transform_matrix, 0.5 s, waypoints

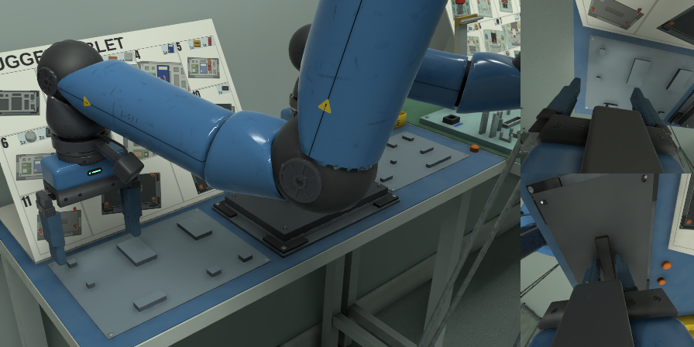R 425 -6 42, -1 0 -100, 100 -1 -1, 31. L 457 349 67, 0 0 -100, -1 -100 0, 94. Base. Camera -173 591 487, 69 -57 -45, -64 -77 0
right matrix: 0.008 1.000 -0.006 0.425 1.000 -0.008 0.005 -0.006 0.005 -0.006 -1.000 0.042; gripper: 0.031
left matrix: 1.000 -0.005 -0.001 0.457 -0.005 -1.000 0.002 0.349 -0.001 -0.002 -1.000 0.067; gripper: 0.094
base: 0.000 0.000 0.000

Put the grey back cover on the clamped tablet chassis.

right matrix: 0.008 1.000 -0.006 0.425 1.000 -0.008 0.005 -0.006 0.005 -0.006 -1.000 0.041; gripper: 0.000
left matrix: 1.000 -0.005 -0.001 0.457 -0.005 -1.000 0.003 0.349 -0.001 -0.003 -1.000 0.067
